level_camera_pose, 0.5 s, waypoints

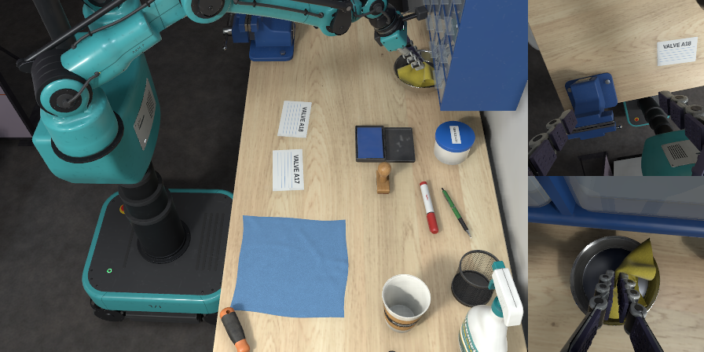R 318 1063 1148, 55 83 6, -13 15 -98, 6. L -29 893 1245, 0 100 0, -8 0 -100, 116. Camera 1134, -7 80 60, 100 9 0
R579766537555583506487515402006 L493723561500600500492500400116

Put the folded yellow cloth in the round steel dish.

R582773545553584510485521403000
